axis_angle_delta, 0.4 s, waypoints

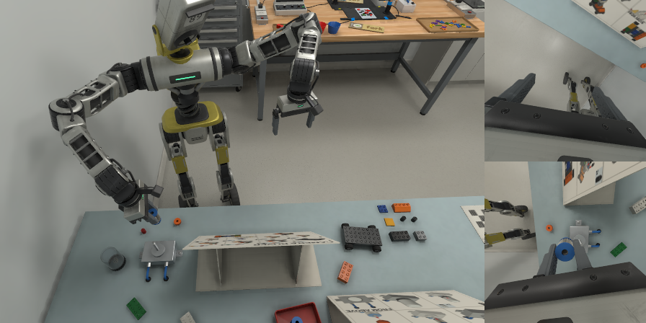R 567 -195 215, 0 23 -97, 100 -4 -1, 30. L 446 300 344, 0 0 -100, 0 -100 0, 110. Base. Camera 1025 -32 958, -61 17 -77, 28 96 -1

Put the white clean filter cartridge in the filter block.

right position: 3.5 -3.2 -0.3; rotation: 0.00 -0.09 -1.00 8.4; gripper: 1.8
left position: 0.0 0.0 0.0
base: 0.0 0.0 0.0
